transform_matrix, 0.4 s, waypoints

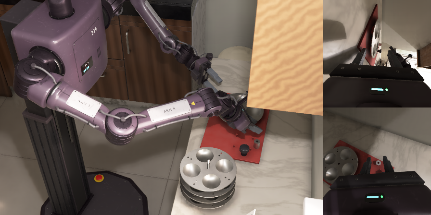R 674 153 118, 52 44 -73, 65 -76 0, 34. L 454 372 54, 87 -45 -21, 19 -9 98, 64. Base. Camera 931 -1078 1387, -33 65 -69, 91 41 -4
right matrix: 0.549 0.650 0.525 0.674 0.474 -0.760 0.445 0.153 0.688 0.004 -0.726 0.118; gripper: 0.034
left matrix: 0.463 0.185 0.867 0.454 0.886 -0.091 -0.454 0.372 -0.005 0.978 -0.206 0.054; gripper: 0.064
base: 0.000 0.000 0.000

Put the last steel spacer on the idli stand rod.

right matrix: 0.544 0.650 0.530 0.681 0.469 -0.760 0.450 0.160 0.696 0.003 -0.718 0.076
left matrix: 0.460 0.185 0.868 0.463 0.888 -0.093 -0.451 0.369 -0.002 0.978 -0.208 0.054; gripper: 0.061
